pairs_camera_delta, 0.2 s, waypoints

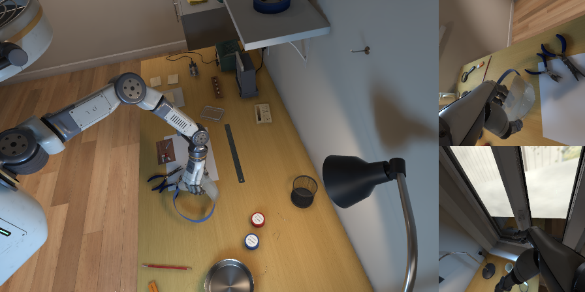R -307 171 157, 80 11 59, 28 80 -53, 96, tips 15 -12 123, 21 106 124, 4 106 125, -13 107 122, -28 104 102. L -67 136 994, 39 51 77, 62 -76 19, 40, tips 16 -18 124, 20 -78 125, 4 -68 126, -12 -70 121, -28 -69 109. Camera 934, -12 -61 -78

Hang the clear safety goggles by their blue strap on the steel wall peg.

R: position x=+0 y=+0 z=+0 | L: position x=+14 y=-27 z=-31 rotation rx=+0.2 ry=-3.2 rz=-5.2 grip=-15 thumb thumb_x=+1 thumb_y=-38 thumb_z=-13 index index_x=+0 index_y=+22 index_z=-5 middle middle_x=+0 middle_y=+15 middle_z=-6 ring ring_x=+0 ring_y=+5 ring_z=-1 little little_x=+0 little_y=+0 little_z=+0
